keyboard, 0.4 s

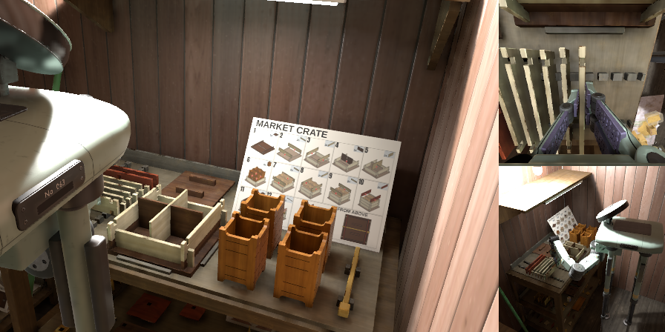R -390 581 1036, 0 100 0, -34 0 -94, 8. Base. Camera 663, 2 41 91, 100 -6 0

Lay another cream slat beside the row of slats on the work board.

> f3 x8
